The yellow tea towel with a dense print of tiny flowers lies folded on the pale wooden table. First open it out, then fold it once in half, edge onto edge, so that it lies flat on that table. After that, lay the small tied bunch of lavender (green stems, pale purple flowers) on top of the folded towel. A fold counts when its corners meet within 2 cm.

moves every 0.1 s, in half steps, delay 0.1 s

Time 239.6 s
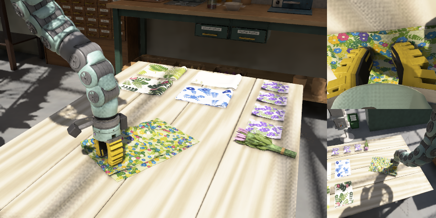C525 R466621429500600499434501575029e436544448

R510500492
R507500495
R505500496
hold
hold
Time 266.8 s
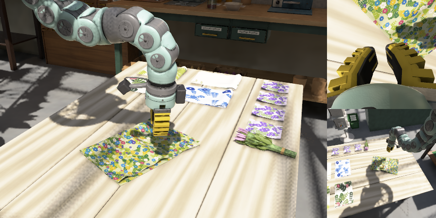C525 R500592423498600506491494599014e462535433

R535490533491534493500
R536488535492536492500
R538486534494536492500
R538486534497536493500
R538488534499536492500
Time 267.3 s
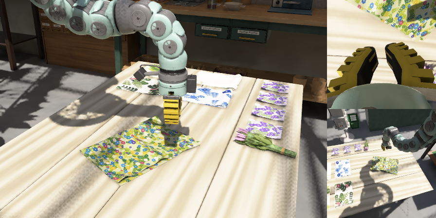C525 R510589432505600498522501597014e467532442

R539488536499536492500
R537486537497538493500
R538486534496538491500
R539486536496536491500
R537488532497536493500
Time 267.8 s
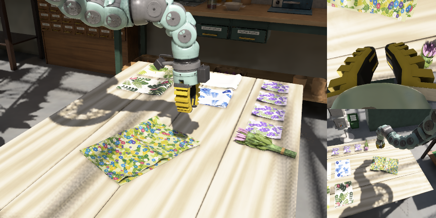C525 R520586441510599492553501585014e473528448

R533488534499534492500
R522490521500522494500
R506496510
R499500498
hold
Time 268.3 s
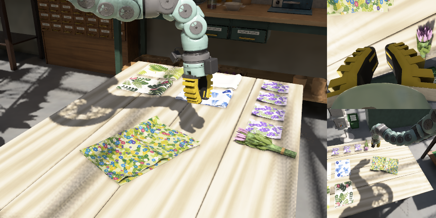C525 R525584446513598488568500573014e477525451

R499502498
R500508500e500506500
R500520500e501520502
R500534500e501536502
R499548498e500546500
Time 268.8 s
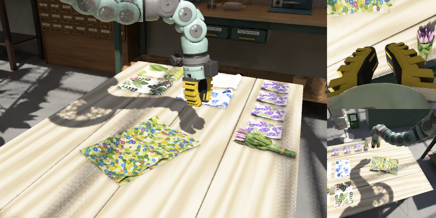C525 R525588446513599488568500573014e477529451

R500556500e501550497
R500558500e501550497
R501550502e499548498
R501544502e500542500
R500540500e500540500
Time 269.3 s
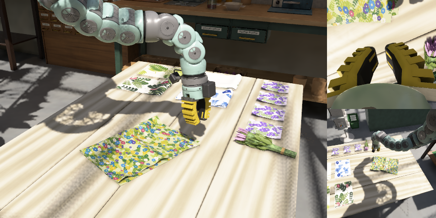C525 R525601446513598488568500573014e478541450

R500542500e498544501
R500540500e500544500
R502544499e500544500
R502544499e500544500
R499538503e499542503
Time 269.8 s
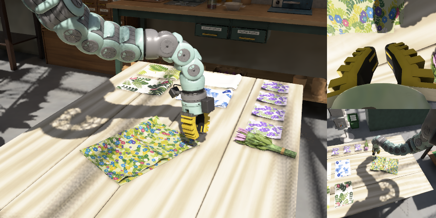C525 R525613446513598488568500573014e478553450

R500524500e498536505
hold
R500502500
hold
hold
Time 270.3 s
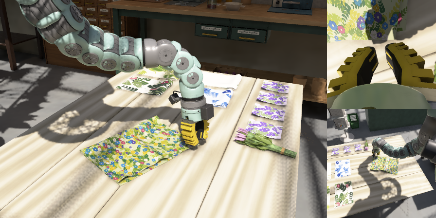C525 R525616446513598488568500573014e477557451

hold
R500502500
R502504499500502500500
R501506497
R501506497
R502506499
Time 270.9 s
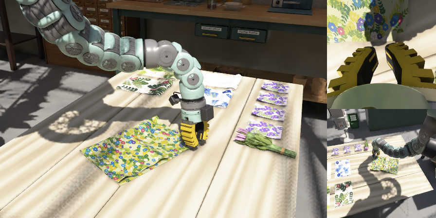C525 R525617446513598488569500573014e478557450

R502508499
R500510500
R500512500
R501512502
R500510500
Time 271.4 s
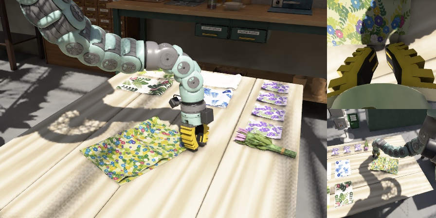C525 R526619446513598488569500572014e478558449

R500510500
R500512500
R500512500
R500500500
R497500499500500500497
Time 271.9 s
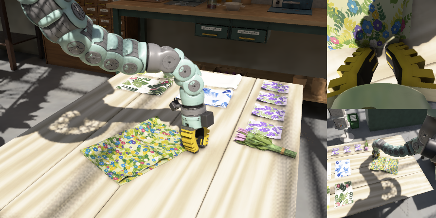C525 R526621446513598488569500572014e479558449

hold
hold
hold
hold
R501500502
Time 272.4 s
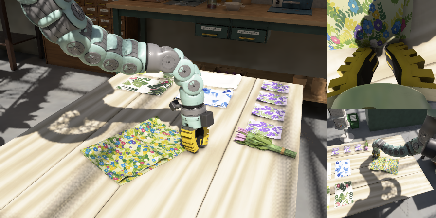C525 R526621446513598488569500573013e479558449

R502502506
R506502508
R506502510
R506502510
R506502508
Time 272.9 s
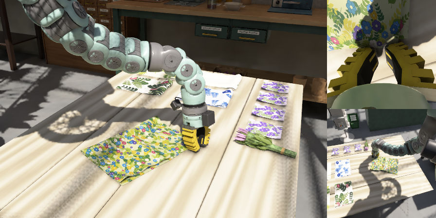C525 R527621447513598488569500572013e481557449

R506500508500500500500
R505500507
hold
hold
R500502500
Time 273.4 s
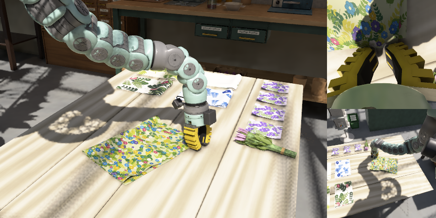C525 R528621449513598488569500572013e482556449

hold
hold
R500502504
R501502508
R501502513
R502502514
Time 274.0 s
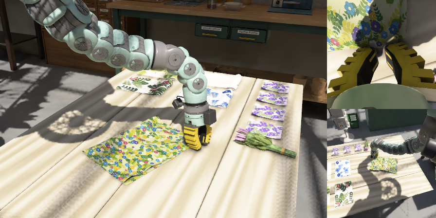C525 R528621449513598488569500572013e483556450

R502502514
R502502514
R499502513
R498502512
R499502507
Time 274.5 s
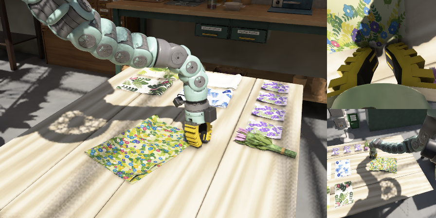C525 R529621453513598488569500572013e484555451

R501500502
R500496500
R500490500
R502478499
R502468499
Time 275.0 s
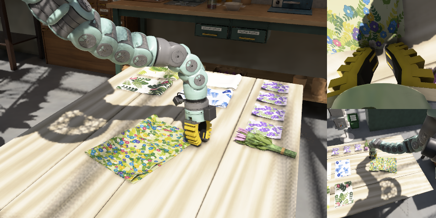C525 R529619454513598488569500572013e483554452

R502476499
hold
hold
hold
R469486526503498503500
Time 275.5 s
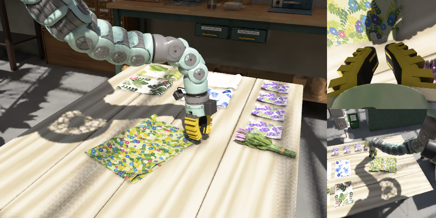C525 R529616454513598488569500572013e482554453

R436474548508498508500
R412478565509496511500e429500558
R417488560506498510500
R417494560506498510500
R414502564506496508500
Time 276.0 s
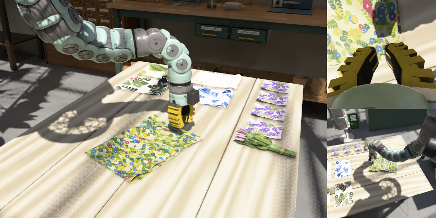C525 R512611467507600495567499574013e465554466

R415506561504496509500
R419506560504498509500
R434504549505498507500
R447502539504498505500
R468504522
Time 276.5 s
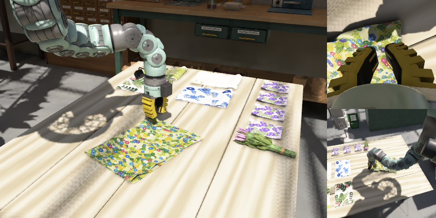C525 R493612481501600500565499576013e451554474

hold
R501500502
R500498500
hold
R500502500
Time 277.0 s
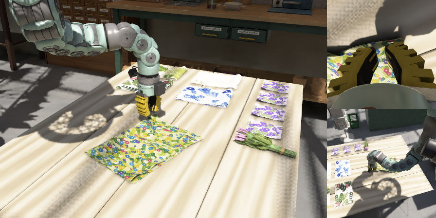C525 R490612483500600500565500576013e450554474

R501510502
R501518502501500502500
R498520501
R498518501
R498514501
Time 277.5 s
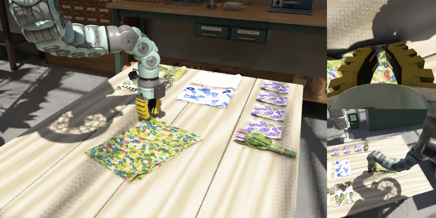C525 R490616484499600500565500576013e451556473

R497510503
R493508505
R490508508
R490510506
R490510508
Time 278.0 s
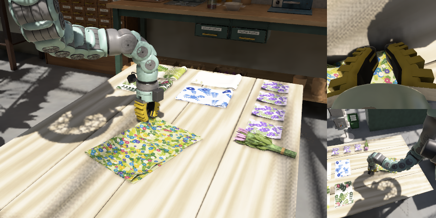C525 R489618485500600500565500576013e450557473

R490510506
R492510506
R493510505
R497508503
hold
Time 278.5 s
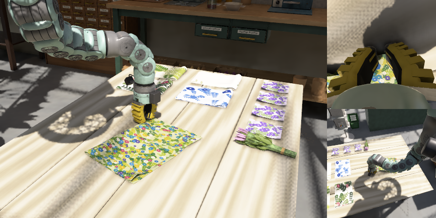C525 R486621486499600500565501576013e448558473

hold
R500494500
R500488500
R500476500
R500464500
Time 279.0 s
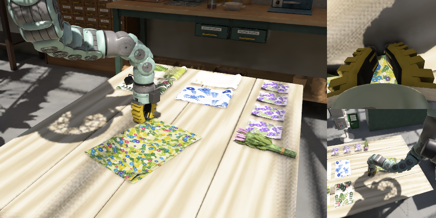C525 R487620486500600500565500576013e448557474

R500456500
R500458500
R500474500
R499490498498500501500
hold
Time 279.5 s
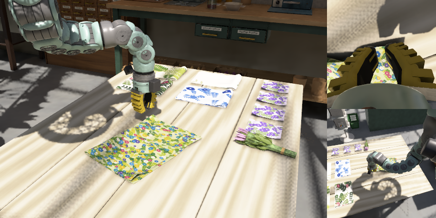C525 R486611487500600501565500576013e446553476

hold
R535480485495494493510
R570462471489486485520
R592452462485484480500e549482499
R586458462486484482527
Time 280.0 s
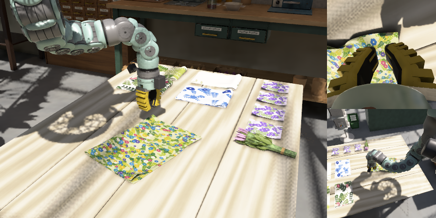C525 R496605483507600496560499580018e453551476

R589466459486486482500
R595474458487488479517
R597484458489490479500
R596490460489490479507
R595492458489490479500
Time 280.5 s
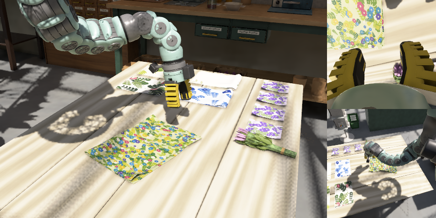C525 R520598472524596485551500586054e467550470

R598492460490490476506
R594492461491490478500
R591492463491490478504
R581492466492490482500
R567494473495492483500
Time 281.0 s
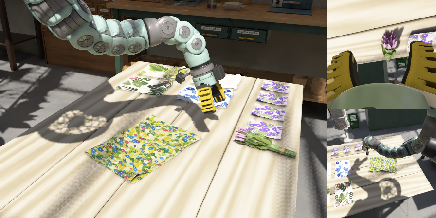C525 R544596460543588478544501590069e482548461

R537498485
R511500495500498496500
hold
hold
hold
